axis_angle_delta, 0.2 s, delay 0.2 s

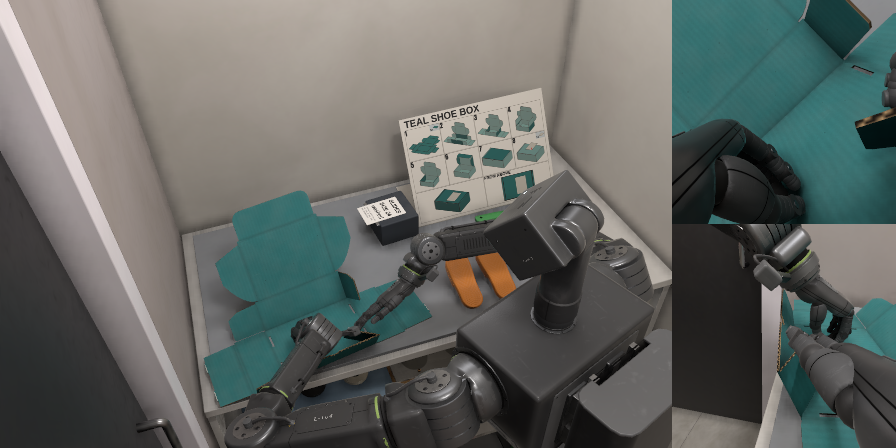R 406 42 68, -51 30 -80, 49 87 2, 25, tips 47 87 63, 23 120 81, 3 129 86, -15 122 82, -33 103 72. L 515 192 28, 6 -1 -100, -98 20 -6, 4, tips 13 -32 105, 18 -48 106, 3 -48 106, -10 -48 103, -23 -50 92. Base. Camera -301 579 1203, 64 -38 -67, -57 -81 -9

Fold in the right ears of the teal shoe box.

right position: 0.0 0.1 0.0; rotation: -0.75 0.24 0.62 0.1; gripper: 2.5; index: 0.0 0.0 0.1; middle: 0.0 0.0 0.0; ring: 0.0 0.0 0.0; little: 0.0 0.0 -0.1
left position: -0.2 0.1 -0.7; rotation: 0.49 0.87 0.09 0.3; gripper: 2.2; thumb: -0.1 1.8 0.2; index: 0.0 0.1 0.0; middle: 0.0 -0.1 0.0; ring: 0.0 0.0 0.0; little: 0.0 0.0 0.0
base: 0.0 0.0 0.0
